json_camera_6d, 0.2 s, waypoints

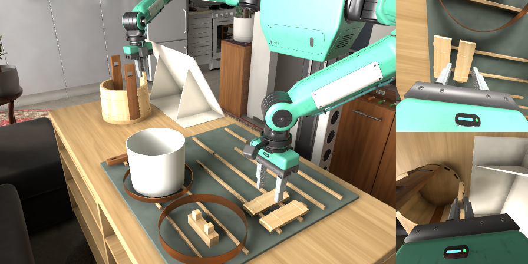R -233 -243 1326, 7 90 43, 72 -34 60, 10. L 175 140 776, 0 89 45, -53 -38 75, 51. Base. Camera 541, 0 -89 -45
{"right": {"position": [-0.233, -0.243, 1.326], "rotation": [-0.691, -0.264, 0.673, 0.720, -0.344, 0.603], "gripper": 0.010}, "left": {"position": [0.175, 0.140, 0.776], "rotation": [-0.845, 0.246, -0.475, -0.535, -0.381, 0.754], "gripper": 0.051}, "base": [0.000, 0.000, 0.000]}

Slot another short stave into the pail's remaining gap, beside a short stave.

{"right": {"position": [-0.233, -0.240, 1.325], "rotation": [-0.689, -0.264, 0.675, 0.720, -0.358, 0.595], "gripper": 0.000}, "left": {"position": [0.176, 0.145, 0.782], "rotation": [-0.847, 0.234, -0.477, -0.532, -0.382, 0.756], "gripper": 0.051}, "base": [0.000, 0.000, 0.000]}
